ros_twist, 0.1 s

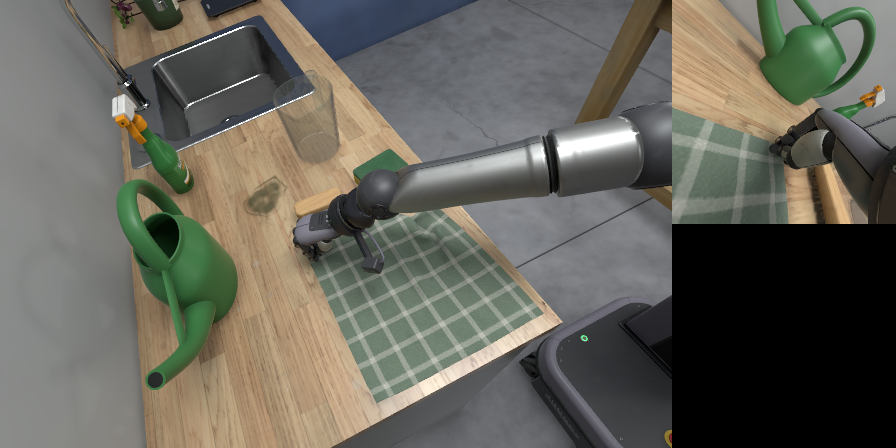R 711 -426 13, 18 -10 -98, 85 -48 21, 0, tips 10 40 101, 17 35 103, 3 41 105, -10 38 102. Camera 709 -98 543, -9 -57 -82, -90 40 -18

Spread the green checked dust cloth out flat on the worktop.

twist: {linear: {x: -0.002, y: 0.003, z: 0.095}, angular: {x: 0.00, y: 0.00, z: 0.00}}
gripper: {position: 0.000}
thumb: {thumb_x: 0.000, thumb_y: 0.000, thumb_z: 0.000}
index: {index_x: -0.011, index_y: -0.007, index_z: -0.002}
middle: {middle_x: 0.000, middle_y: 0.000, middle_z: 0.000}
ring: {ring_x: 0.000, ring_y: 0.000, ring_z: 0.000}
